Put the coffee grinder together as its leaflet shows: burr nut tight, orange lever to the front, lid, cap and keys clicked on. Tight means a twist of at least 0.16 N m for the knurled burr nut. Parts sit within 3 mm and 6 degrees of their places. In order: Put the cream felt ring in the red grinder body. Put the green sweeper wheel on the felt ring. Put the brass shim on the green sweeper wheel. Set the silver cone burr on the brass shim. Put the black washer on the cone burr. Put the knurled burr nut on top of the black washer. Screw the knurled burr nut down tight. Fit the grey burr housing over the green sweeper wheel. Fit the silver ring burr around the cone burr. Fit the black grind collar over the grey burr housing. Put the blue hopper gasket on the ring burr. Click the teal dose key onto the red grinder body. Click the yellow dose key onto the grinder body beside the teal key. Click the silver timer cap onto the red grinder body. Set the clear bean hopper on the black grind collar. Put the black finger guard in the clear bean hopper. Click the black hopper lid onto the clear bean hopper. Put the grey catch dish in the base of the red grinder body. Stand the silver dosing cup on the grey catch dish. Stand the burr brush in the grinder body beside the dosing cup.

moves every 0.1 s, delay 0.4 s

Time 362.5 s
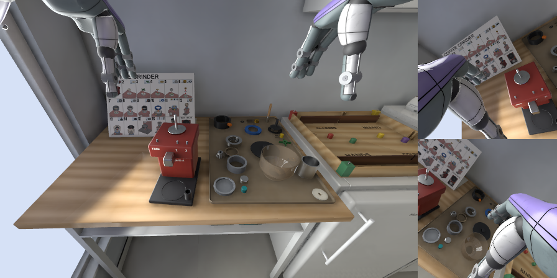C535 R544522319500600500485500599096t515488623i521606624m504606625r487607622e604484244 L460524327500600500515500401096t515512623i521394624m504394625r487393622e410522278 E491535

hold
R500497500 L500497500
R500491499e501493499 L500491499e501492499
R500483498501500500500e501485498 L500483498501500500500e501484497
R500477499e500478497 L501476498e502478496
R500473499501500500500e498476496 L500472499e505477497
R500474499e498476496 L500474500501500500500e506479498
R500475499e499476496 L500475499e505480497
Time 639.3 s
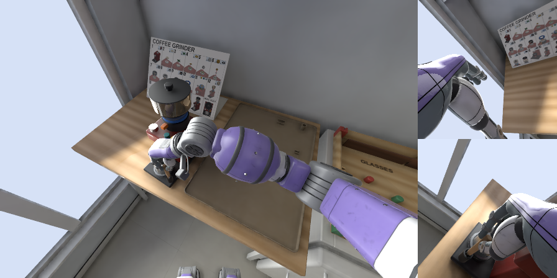C551 R465620314492600503407491536002t516538623i524556625m506555624r490543556e562587284 L389541320500599512498512401096t515512623i521394624m504394625r487393622e374525223 E501551

Ri500501500m500501500
Rt500499500i500502500m500502500
Rt500499500i500503500m500503500
R499500500t500498500i500503500m500503500
Rt500493500i500506500m500508500r500498504
R500498500r500499505
R501491499i499504500r500499505
R501481497t500497500i499502500r500499505e502492506
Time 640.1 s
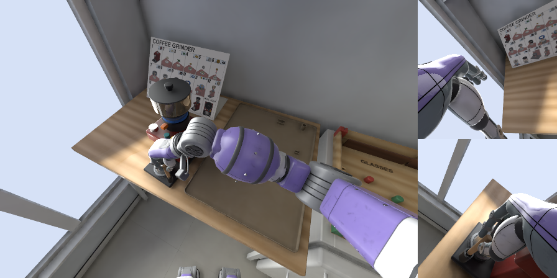C551 R465620314492600503407492536008t516536624i524559625m506558625r490543556e561587284 L389541320500599512498512401096t515512623i521394624m504394625r487393622e374525223 E501551

R502471490t500492500i500507500m501507500r500499505e503490508
R504465480t500487500i500512500m501512500
R507465468t500484500i500516500m500516500
R509465460t500482500i500517500m500517500
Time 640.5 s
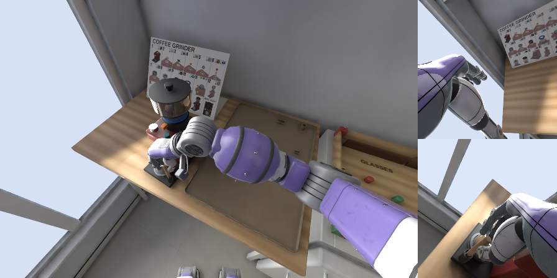C551 R465617314492600503407492536020t515529624i524565625m506565625r490542561e562586285 L389541320500599512498512401096t515512623i521394624m504394625r487393622e374525223 E501551

R509467457i500513500m500513500
R508471460
R505477469
R503485480
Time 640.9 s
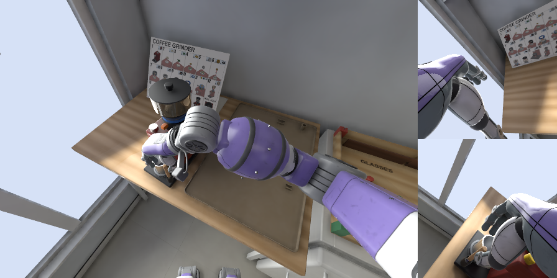C551 R467603304492600503407491536049t515515624i524579625m506580625r490541566e563584287 L389541320500599512498512401096t515512623i521394624m504394625r487393622e374525223 E501551

R501492490m500500501
R500498497
hold
hold
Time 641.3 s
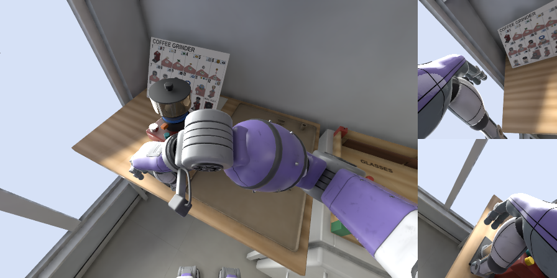C551 R470592290492600503407491537069t515505624i524589625m506589625r490541566e562583288 L389541320500599512498512401096t515512623i521394624m504394625r487393622e374525223 E501551

hold
hold
hold
hold
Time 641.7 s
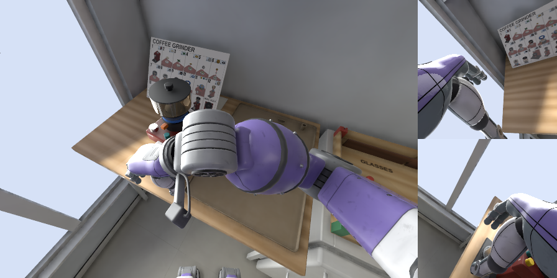C551 R470590287492600503407491536070t515504624i524589625m506590626r490541566e560583289 L389541320500599512498512401096t515512623i521394624m504394625r487393622e374525223 E501551

hold
hold
hold
hold
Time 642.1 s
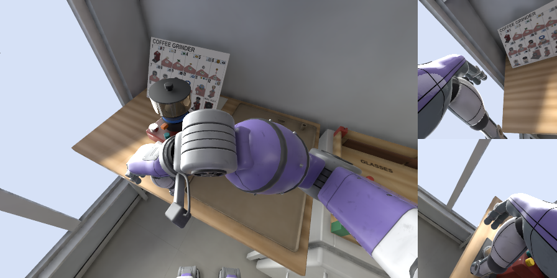C551 R470590287492600503407492536070t515504624i524589625m506590626r490541566e560583289 L389541320500599512498512401096t515512623i521394624m504394625r487393622e374525223 E501551

hold
hold
hold
hold
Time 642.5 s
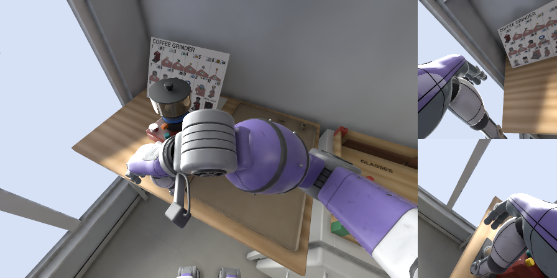C551 R470590287492600503407492536070t515504624i524589625m506590626r490541566e560583289 L389541320500599512498512401096t515512623i521394624m504394625r487393622e374525223 E501551

done
